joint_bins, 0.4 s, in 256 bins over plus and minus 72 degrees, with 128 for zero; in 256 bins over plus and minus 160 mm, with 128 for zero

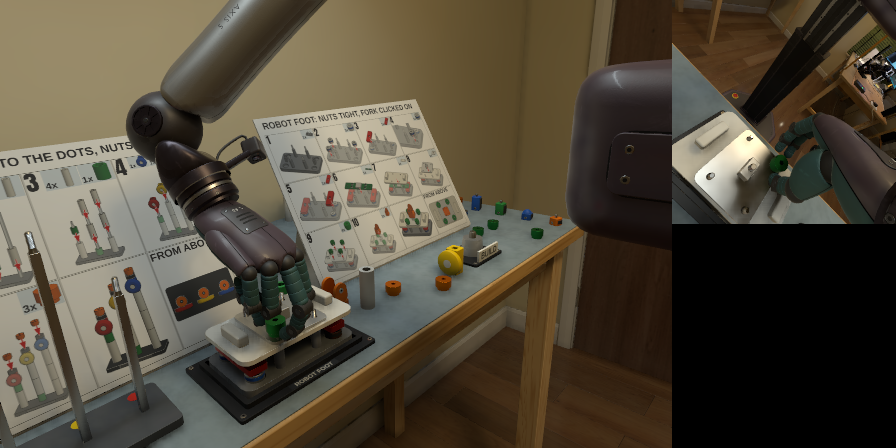R joints 3 75 41 80 146 -77 32, 430 161 77, 0 0 -100, -97 -25 0, 28, tips 15 25 125, 24 68 125, 6 68 125, -10 40 65, -21 39 59. Torso joints 866. Base. Camera 52 398 329, 71 -63 -31, -68 -73 -6

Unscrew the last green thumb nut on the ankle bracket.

128 128 128 128 128 128 128 23 129 139 125 127 122 126 128 122 126 128 128 127 128 128 128 128 128 128 128
